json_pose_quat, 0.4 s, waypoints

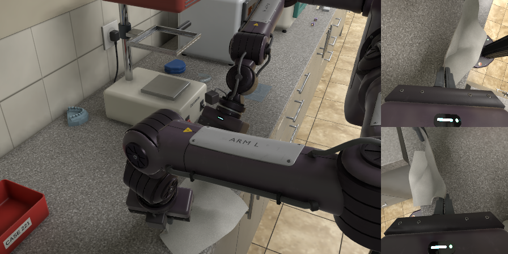R 399 204 69, 15 55 -82, 97 -25 0, 2. L 399 409 74, 11 -40 -91, -97 -26 0, 3. Camera 144 852 647, 35 -74 -57, -90 -43 2
{"right": {"position": [0.399, 0.204, 0.069], "rotation": [0.183, -0.755, -0.582, -0.238], "gripper": 0.002}, "left": {"position": [0.399, 0.409, 0.074], "rotation": [0.129, 0.775, -0.595, 0.172], "gripper": 0.003}}

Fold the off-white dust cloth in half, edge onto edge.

{"right": {"position": [0.405, 0.204, 0.069], "rotation": [0.180, -0.759, -0.580, -0.235], "gripper": 0.000}, "left": {"position": [0.406, 0.411, 0.074], "gripper": 0.000}}
